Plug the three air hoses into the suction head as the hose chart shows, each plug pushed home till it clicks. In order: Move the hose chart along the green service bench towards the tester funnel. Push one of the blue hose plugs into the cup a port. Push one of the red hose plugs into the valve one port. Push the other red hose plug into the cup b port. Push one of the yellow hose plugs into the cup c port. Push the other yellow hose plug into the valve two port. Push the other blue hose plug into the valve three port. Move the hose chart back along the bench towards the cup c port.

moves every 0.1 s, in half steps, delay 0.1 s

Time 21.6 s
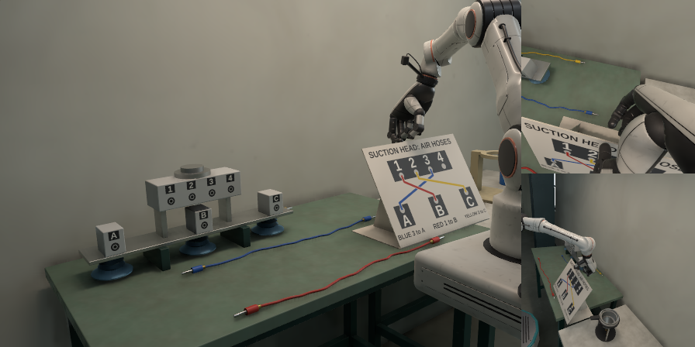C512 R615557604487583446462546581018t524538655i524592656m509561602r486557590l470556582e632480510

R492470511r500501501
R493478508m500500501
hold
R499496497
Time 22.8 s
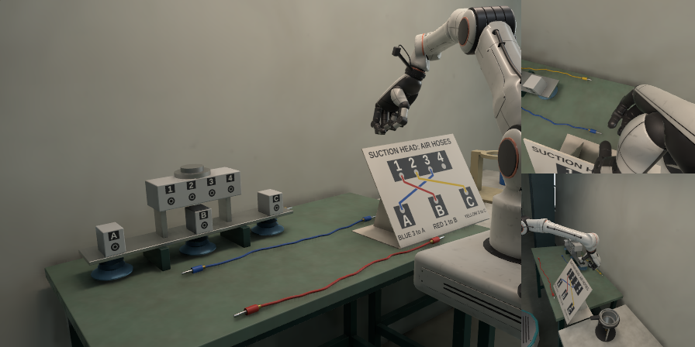C512 R602552610481585451453536581015t525541655i524593656m509561605r486557594l469556584e630483514

R483498502
R496498500
hold
hold
hold
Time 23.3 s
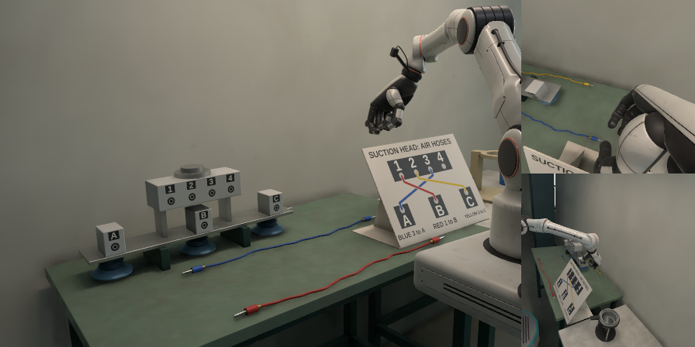C512 R599552612479586453451533581015t525541655i524593656m509561605r486557594l469556584e629483513

B499504500
B497510500
B495518500
B493525500
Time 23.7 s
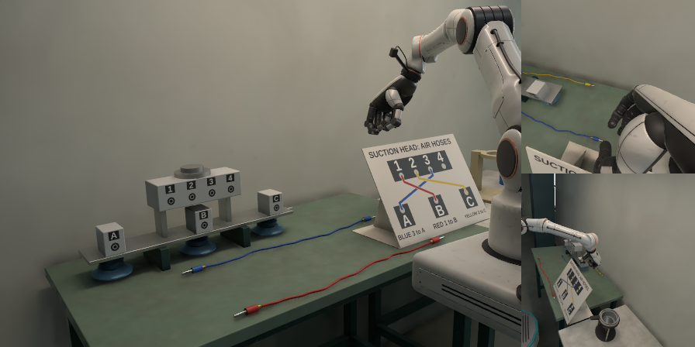C512 R597552610479586453451533581015t525541655i524593656m509561605r486557594l469556584e628483512

B491533500
B490539500
B488546500
B486551500
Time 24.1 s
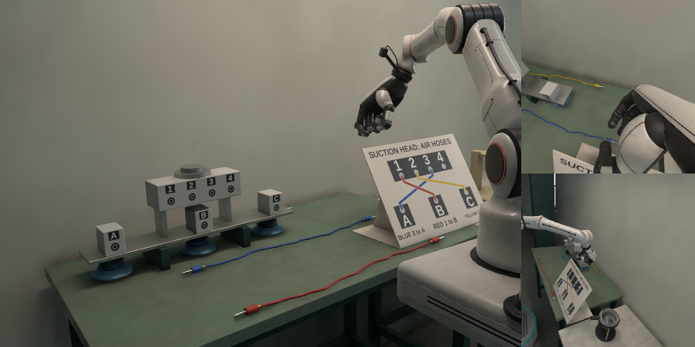C512 R586552599479586453451533581015t525541655i524593656m509561605r486557594l469556584e618483502

B485556500
B484559500
B483563500
B482567500
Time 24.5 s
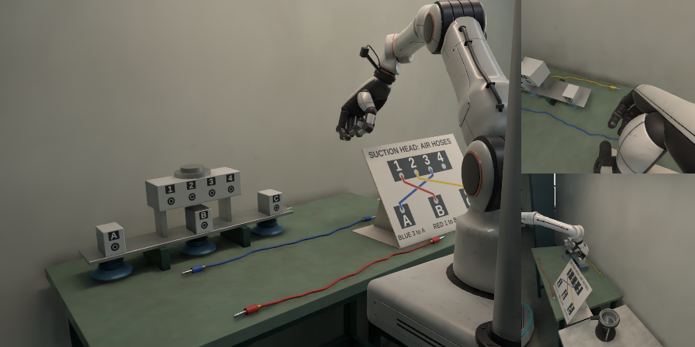C512 R568552581479586453451533581015t525541655i524593656m509561605r486557594l469556584e600483485

B482568500
B482568500
B481570500
B482568501
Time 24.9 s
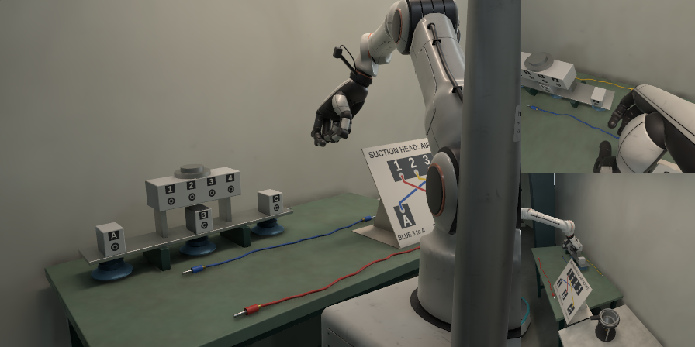C512 R545552560479586453451533581015t525541655i524593656m509561605r486557594l469556584e578483464

B482566501
B482566500
B483563500
B485558500
